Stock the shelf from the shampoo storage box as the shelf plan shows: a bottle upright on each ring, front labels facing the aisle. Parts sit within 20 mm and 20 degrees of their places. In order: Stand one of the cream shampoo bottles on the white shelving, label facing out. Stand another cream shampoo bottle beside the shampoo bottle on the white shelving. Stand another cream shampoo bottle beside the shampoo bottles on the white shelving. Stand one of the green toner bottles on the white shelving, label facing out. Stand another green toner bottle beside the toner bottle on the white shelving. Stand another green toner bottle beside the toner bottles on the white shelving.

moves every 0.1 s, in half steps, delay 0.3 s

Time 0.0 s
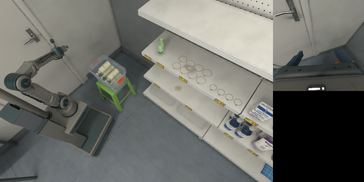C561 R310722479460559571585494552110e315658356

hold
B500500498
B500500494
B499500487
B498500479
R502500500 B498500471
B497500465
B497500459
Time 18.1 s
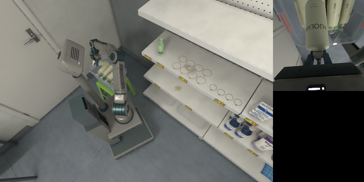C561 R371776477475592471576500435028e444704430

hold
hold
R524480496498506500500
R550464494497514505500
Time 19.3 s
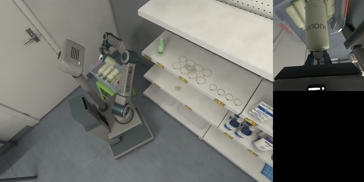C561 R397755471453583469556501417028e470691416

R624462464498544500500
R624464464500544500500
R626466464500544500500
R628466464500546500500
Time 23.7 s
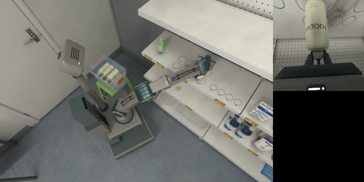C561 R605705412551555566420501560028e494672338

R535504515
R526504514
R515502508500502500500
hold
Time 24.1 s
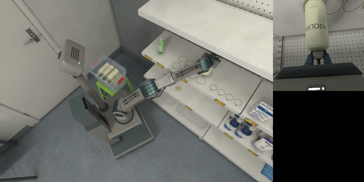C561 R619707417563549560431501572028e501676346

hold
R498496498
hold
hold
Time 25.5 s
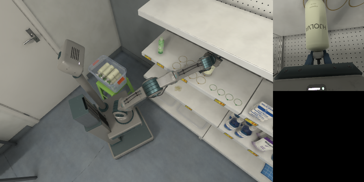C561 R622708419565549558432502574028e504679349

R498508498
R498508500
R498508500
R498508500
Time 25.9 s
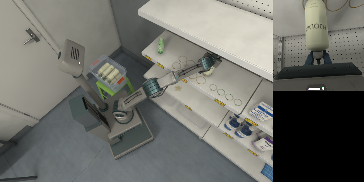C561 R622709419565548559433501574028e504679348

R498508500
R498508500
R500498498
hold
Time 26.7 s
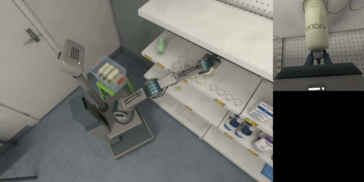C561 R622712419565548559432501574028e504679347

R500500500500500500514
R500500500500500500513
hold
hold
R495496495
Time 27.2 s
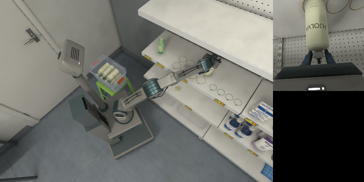C561 R622712419565548559432501574042e504679347

R481486481
R462470463
R445458448
R433456446
R418466454498494502500
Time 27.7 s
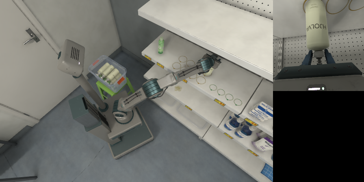C561 R620710417565548559432501574041e500676344

R403484473498486502500
R388512497500478500500
R375534517500470500500
R369544529500464502500
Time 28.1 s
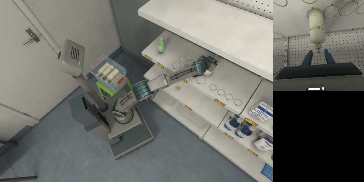C561 R608703408564548559432501573041e489669338

R365544531498462502500
R366544533498458502500
R362542536498452502500
R362542536500448502500
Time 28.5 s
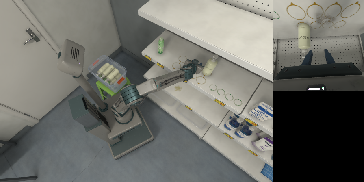C561 R583707410552548570419501559041e475664330

R362540538500444502500
R361540542500442502500
R363540544500442502500
R363540546503442504500e545524477
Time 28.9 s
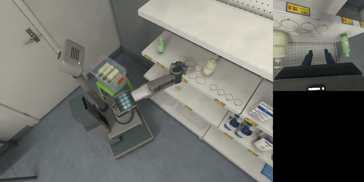C561 R556716417528549582405501532041e469665321

R365538545505442503500e557526489
R368540547505442503500e567530500
R368540547507444503500e575532511
R370542547505446503500
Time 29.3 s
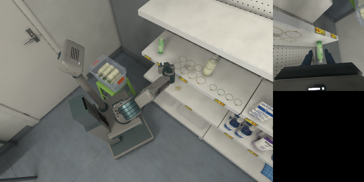C561 R525726427490549587401500488041e478670313

R373544544502446502500
R374548538500446498500
R376550534497448494500
R377554529494448489500
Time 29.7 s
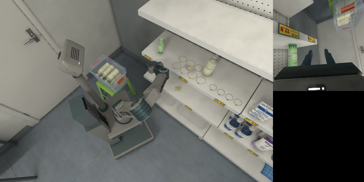C561 R502733436460546580410500455041e489675315

R378560525492450485500
R382564521491450479500
R385566516490452473500
R389568513491454467500
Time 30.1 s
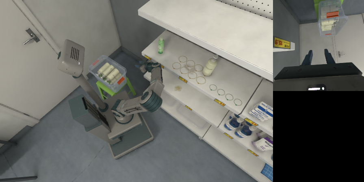C561 R476744444435549559433501426041e502679330

R392568511494456464500
R398566510498456462500
R404560509498458460500
R408552510500458460500
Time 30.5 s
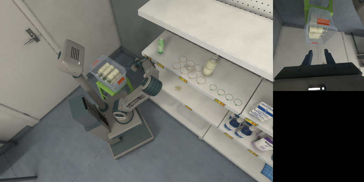C561 R452758448430564531463504407041e502677353

R410546510502458459500
R415542511504460459500
R415536511506460459500
R419528513508460458500
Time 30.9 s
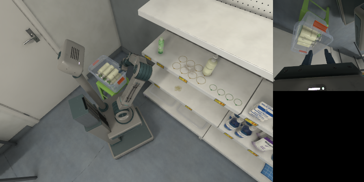C561 R430772450446584508499508400041e484673380

R423524514510460460500
R425520514512460460500
R426518516514460461500
R426514518516460461500
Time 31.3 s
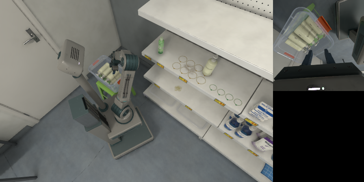C561 R415778453469595499526508404041e469672391

R430510517518460463500
R436508518521462466500
R442504517520466471500
R454502513517472477500
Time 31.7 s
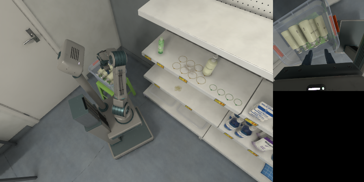C561 R399782457496600503554505416041e450674401

R467502509512480484500
R485500504507490493500
hold
hold
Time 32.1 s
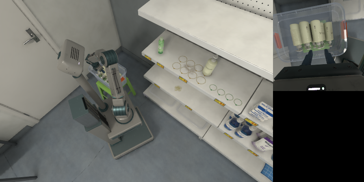C561 R387783460515597517573501432041e436677405

hold
hold
hold
R502500500
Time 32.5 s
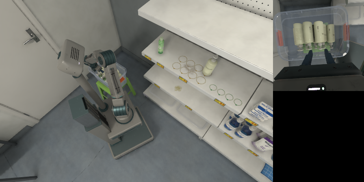C561 R385783461518596521576500435041e433677405

hold
hold
R500500500
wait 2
R497512507496500503500
R490532516489500508500
R482558527482500515500
R475576536477500520500
R472586539475500522500
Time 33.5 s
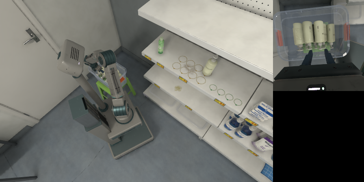C561 R385786462515597518576500435041e434679408

R474590539477500520500
R475586532482500517500
R476582528486500514500
R479570523491500509500
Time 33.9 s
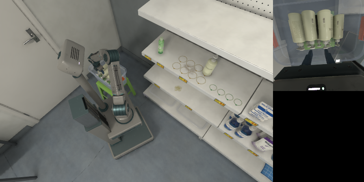C561 R380801469503600503576500435041e436691420

R484556517495500505500
R491534509
R497516505
R500504502500500502500
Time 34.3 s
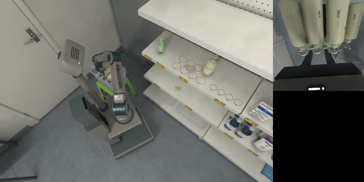C561 R376817475495600494576500435041e437708432

hold
hold
R500510498
R498528498
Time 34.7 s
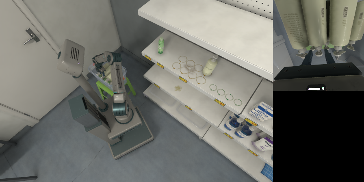C561 R375820475494600493576500435041e436713434

R497542496
R497544496502500498500
R497540496
R496534499
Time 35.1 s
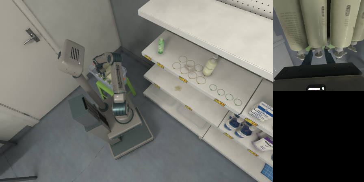C561 R375824475494600493576500435041e436714435

R500530498
R498528498
R500522498
R500512498
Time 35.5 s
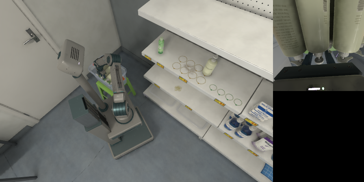C561 R374832475495600493576500435041e433719436

hold
hold
R500498500500500500460
hold
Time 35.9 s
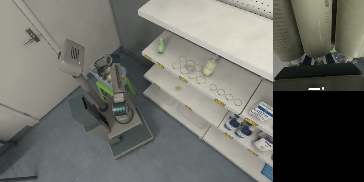C561 R374836474495600494576500435041e432722437

hold
hold
R500494500
R502474500
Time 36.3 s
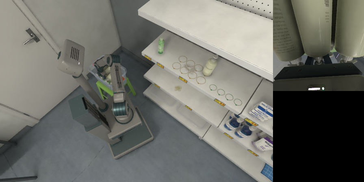C561 R374836474495600494576500435028e432722437

R502450502
R504434501500500500500
R504426501498500502500
R506412501496500503500
R506396501495500505500
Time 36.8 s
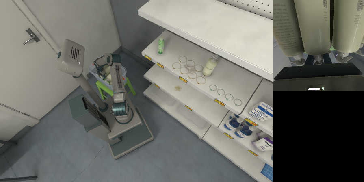C561 R375829474494600493576500435028e433719436

R506388501491500507500
R506384501487500510500
R506378501486500512500
R506376499482498515500
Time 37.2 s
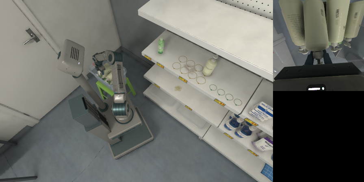C561 R376808474489599488576500435028e441708432

R506376499478500518500
R504384499477500520500
R504404497480500517500
R504432499486498512500
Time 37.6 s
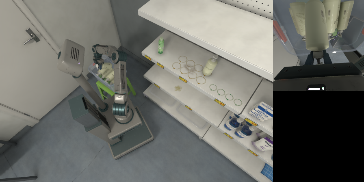C561 R377787474480595477576500435028e447703429

R500464500491500505500
R500486500496500503500
hold
hold
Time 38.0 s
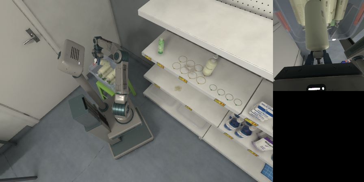C561 R377769474470588465576500435028e451703428

R500498500504500497500
hold
R514490500504508499500
R538480500505518503500
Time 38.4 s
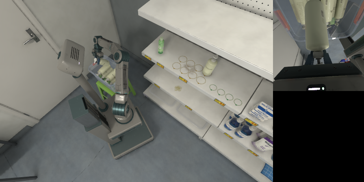C561 R377769474469588464576500435028e451703429

R569466499505532507500
R589456500507544509500
R605448498510550511500
R613442497510552511500
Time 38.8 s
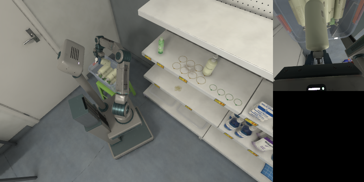C561 R382767474465588468571503429028e455700426

R616442494510554511500
R618442490508554511500
R619440485508552511500
R617438484508548511500
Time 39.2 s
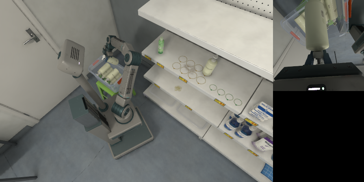C561 R403757473449585489541512409028e475687409

R616438478506546511500
R613438470504544512500
R612438462502542514500
R609438457502540516500
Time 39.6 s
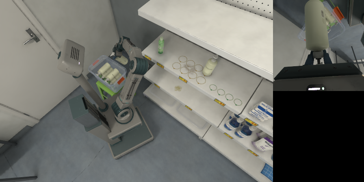C561 R427745470442580514504520402028e485675384

R610438454500538516500
R610438454500536514500
R610440452498536510500
R612440450497536509500
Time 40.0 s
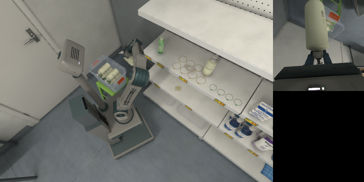C561 R450732462441574533473520406028e486668360

R614442450493538507500
R616444452491538505500
R618448453490540504500
R623454457491542505500e475494480
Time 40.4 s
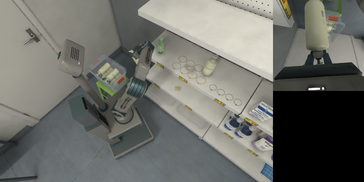C561 R475719450447570548445514418028e480665339

R630462462495546507500e482496489
R635470469497550507500
R638476474501552508500
R639480480505554507500
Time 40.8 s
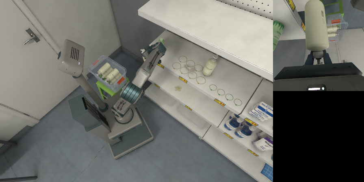C561 R496711442458571556425507434028e476664334

R637486485509556507500
R636490487509558507500
R634492489511558504500
R632494491512558502500
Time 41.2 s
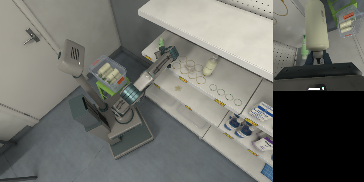C561 R524707437477568570406503466028e476664333

R632496489512558500500
R630498490512556500500
R630498490514556498500
R632496489514556498500
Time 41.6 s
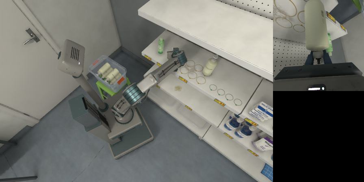C561 R551706434505561579400501506028e479665332

R626498490512552496500
R614500492510544496500
R599504497506530497500
R589510502504518497500
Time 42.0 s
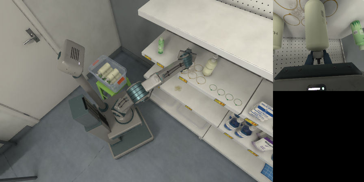C561 R578706432536553576410499543028e484667336

R576512506502510498500
R558510507
R541506506
R533506505
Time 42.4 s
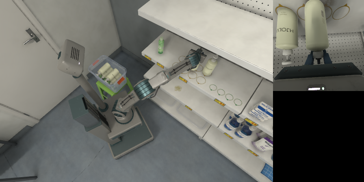C561 R598708431552550570420499560028e493671342

R523504503
R510500502
hold
R498496500
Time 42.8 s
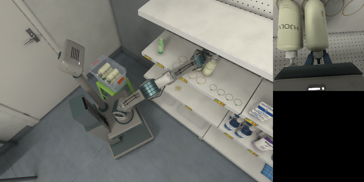C561 R607710432552549569421499561028e501676345

hold
R498496498498500502500
hold
R498500500
R500506498
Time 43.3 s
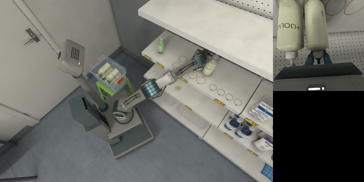C561 R608710432552549569421499561028e502677346

R499508496
R497508496
R498506498
R498508500
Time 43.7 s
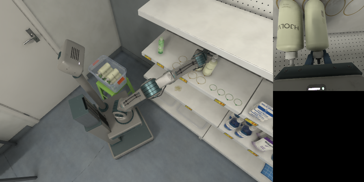C561 R607711433552550569421499561028e502677346

R500498500
hold
hold
hold
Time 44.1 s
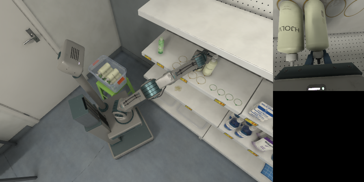C561 R607712432552550569421499561028e502677345

hold
hold
R500500500500500500515
R500500500500500500511
hold
